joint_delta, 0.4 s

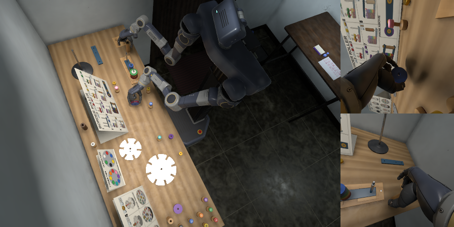R joints 65 17 -3 97 26 -85 -21, 361 -527 120, 10 14 -98, 84 -54 1, 47, tips 15 4 124, 15 89 125, 6 43 74, -9 40 66, -21 39 59. L joints -37 57 -85 42 12 -90 59, 464 -121 44, 22 65 -73, -95 31 0, 32, tips 15 -14 124, 16 -78 125, 6 -44 64, -9 -41 57, -21 -41 52. Torso joints 650. Base. Camera 656 430 1393, -26 -26 -93, -89 44 13

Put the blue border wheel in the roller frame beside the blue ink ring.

R500500500500500500499501t500500500i500500500m500501499r500500500l500500500 L581530565662519467517486t501492499i501509499m500499498r499499499l500499499 B500500500
